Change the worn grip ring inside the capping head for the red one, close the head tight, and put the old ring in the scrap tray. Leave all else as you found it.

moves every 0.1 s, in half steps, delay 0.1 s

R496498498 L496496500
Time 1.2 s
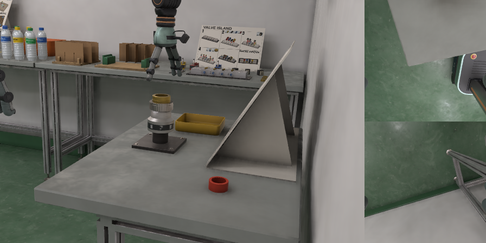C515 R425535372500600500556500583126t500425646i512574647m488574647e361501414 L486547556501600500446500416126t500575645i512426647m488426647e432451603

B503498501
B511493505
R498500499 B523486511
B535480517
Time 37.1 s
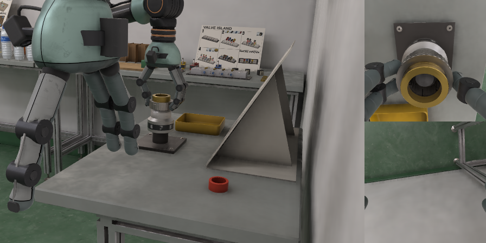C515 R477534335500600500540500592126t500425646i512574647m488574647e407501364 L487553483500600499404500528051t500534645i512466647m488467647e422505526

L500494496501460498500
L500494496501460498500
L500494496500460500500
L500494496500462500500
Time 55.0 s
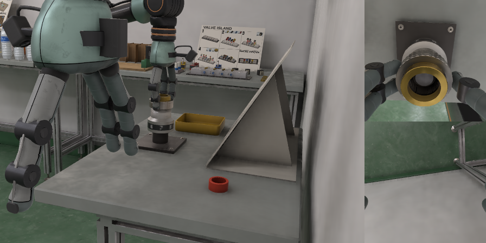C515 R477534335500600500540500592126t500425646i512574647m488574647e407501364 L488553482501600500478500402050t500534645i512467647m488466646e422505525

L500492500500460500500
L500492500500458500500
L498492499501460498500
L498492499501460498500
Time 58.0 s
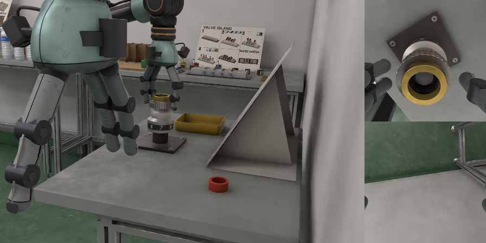C515 R477535335500600500540500592126t500425646i512574647m488574647e407501364 L489552483501600501562500421076t500547645i512454647m488454647e422505525

L498498499500570500500
L497498501500588500500
L497500501500598500500
L498500499500600500500
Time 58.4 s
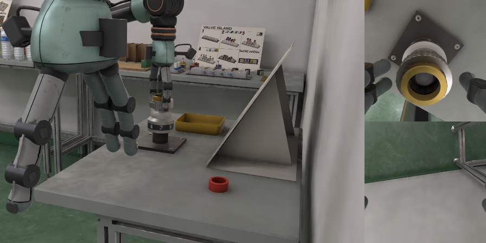C515 R477535334500600500540500592126t500425646i512574647m488574647e407501364 L489552482501600500508500400076t500547645i512454647m488454647e422505525

L498498499500600500500
L498496499500602500500
L497498501500600500500
L497498501500602500500
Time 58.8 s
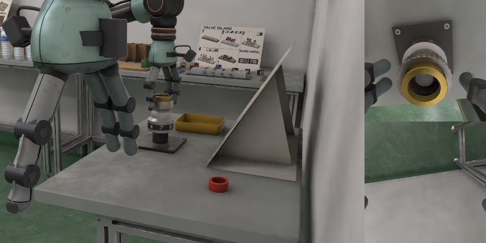C515 R477535334500600500540500592126t500425646i512574647m488574647e407501364 L488552482501600500441500419076t500547645i512454647m488454647e422505525

L497498501500604500500
L498498499500600500500
L498498499500600500500
L498498499500600500500
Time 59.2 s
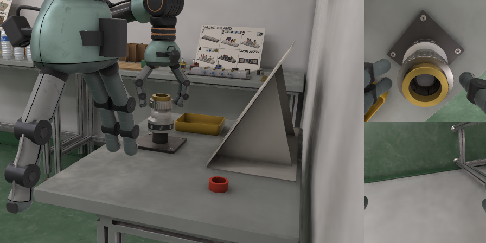C515 R477534335500600500540500592126t500425646i512574647m488574647e407501364 L488552482500600500402500480076t500547645i512454647m488454647e422505525

L498498499500600500500
L499498502500602500500
L497498501500602500500
L497498501500600500500
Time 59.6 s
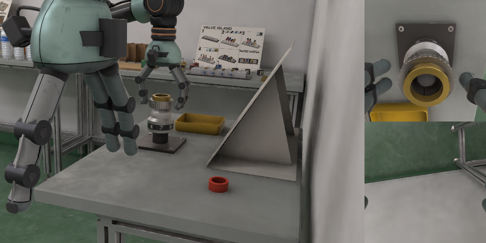C515 R477535335500600500540500592126t500425646i512574647m488574647e407501364 L488552483500600500413500550076t500547645i512454647m488454647e422505525

L498498499500600500500
L498498499500600500500
L498498499500600500500
L498498499500602500500
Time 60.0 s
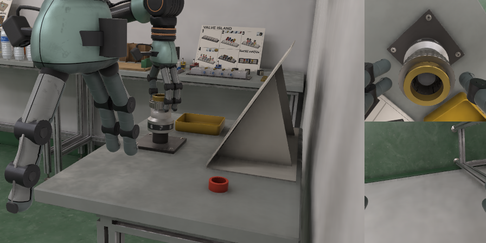C515 R477535335500600500540500592126t500425646i512574647m488574647e407501364 L488552483499600500467500594076t500547645i512454647m488454647e422505525

L498498499500602500500
L498498499500602500500
L497496501500600500500
L497496501500602500500
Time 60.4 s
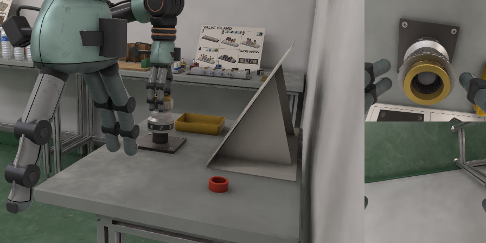C515 R477534335500600500540500592126t500425646i512574647m488574647e407501364 L488552484499600500530500595076t500547645i512454647m488454647e422505525

L497498501500600500500
L498500499500602500500
L498498499500600500500
L497498501500602500500
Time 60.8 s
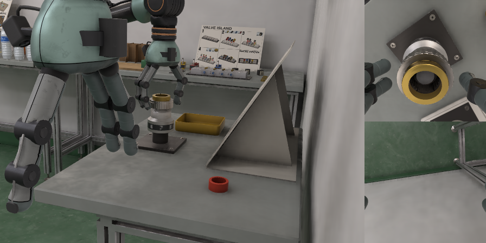C515 R477534335500600500540500592126t500425646i512574647m488574647e407501364 L489552484499600500586501552076t500547645i512454647m488454647e422505525

L497498501500602500500
L497498501501598498500
L498498499501580498500
L496498500500558500500
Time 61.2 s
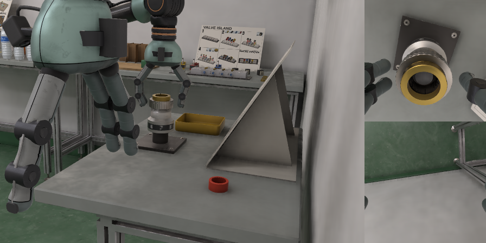C515 R477534335500600500540500592126t500425646i512574647m488574647e407501364 L489552483500600501599500483076t500547645i512454647m488454647e422505525

L497498501500532500500
hold
L498498499
Lt500495500i500504500m500504500
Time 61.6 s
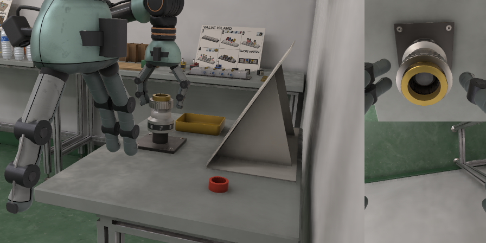C515 R477534335500600500540500592126t500425646i512574647m488574647e407501364 L489552483500600501593500464076t500547645i512454647m488454647e422505525

Lt500487500i500512500m500512500
hold
Lt500489500i500512500m500512500
Lt500492499i500506499m500506499
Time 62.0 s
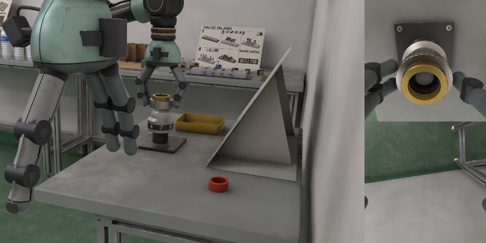C515 R477534335500600500540500592126t500425646i512574647m488574647e407501364 L489552483500600501593500464055t500536645i512464647m488464647e422505525

Lt500480495i500514497m500514497
Lt500468489i500524494m500524494
Lt500466487i500526493m500526493
Lt500465487i500528492m500528492
Lt500466488m500527493
Lt500468489i500527493m500526493
Li500526493m500525493
Lt500469490i500525494
L497498501500498500500t500470490m500524494
L497498501500492500500i500524494
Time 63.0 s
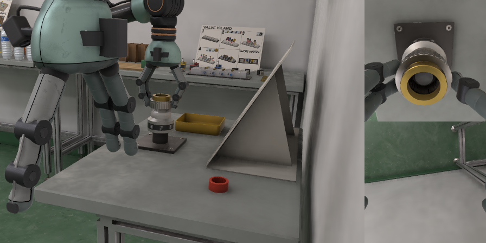C515 R477534335500600500540500592126t500425646i512574647m488574647e407501364 L489552483500600501593500465050t500533645i512466646m488467646e422505525

L497498501500484500500
L497498501500474500500
L497496501500466500500
L497496501500462500500
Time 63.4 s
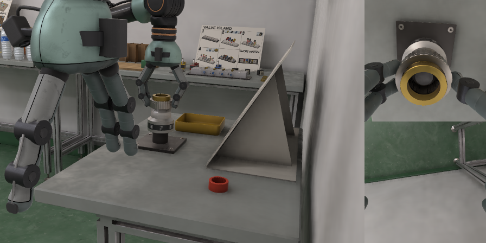C515 R477535334500600500540500592126t500425646i512574647m488574647e407501364 L489552483500600501597501475050t500533645i512466646m488467646e422505525

L496498500500462500500
L496498500501460498500
L496496498501462498500
L496496500500462500500
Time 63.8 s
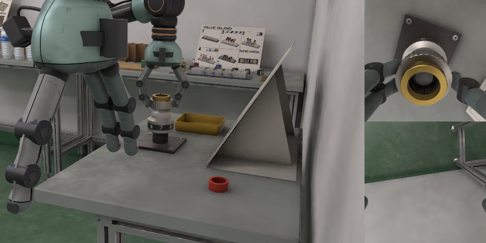C515 R477535335500600500540500592126t500425646i512574647m488574647e407501364 L489552484500600501600500506050t500533645i512466646m488467646e422505525

L496496500498460499500
L496496500498460499500
L496496500500460500500
L496496498500462500500
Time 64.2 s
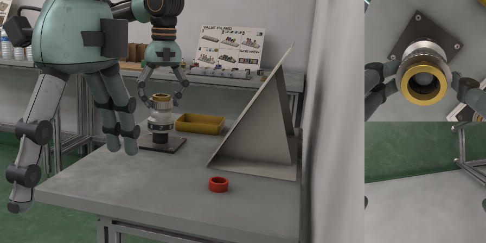C515 R477535335500600500540500592126t500425646i512574647m488574647e407501364 L489552484500600500595500530050t500534645i512466646m488467646e422505526

L496496498500462500500
L496496498500462500500
L496494498500462500500
L496494498500460500500
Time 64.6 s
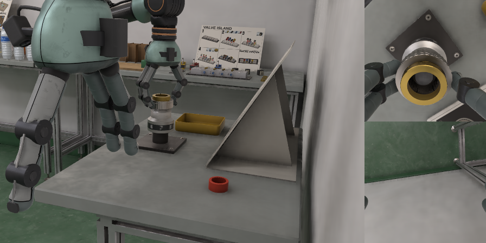C515 R477534335500600500540500592126t500425646i512574647m488574647e407501364 L489552484499600501584500555050t500533645i512466646m488467646e422505526

L496494498500460500500
L496494498500462500500
L496494498501462498500
L497494497501462498500
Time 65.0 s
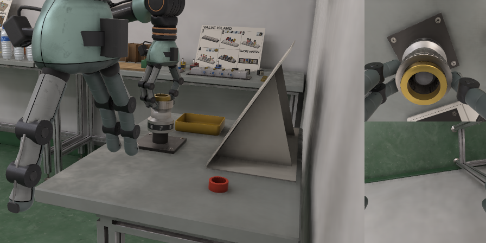C515 R477534335500600500540500592126t500425646i512574647m488574647e407501364 L489552484499600500563501578050t500533645i512466646m488467646e422505526

L497494497500460500500
L497494497500460500500
L497494497500462500500
L497494497501462498500
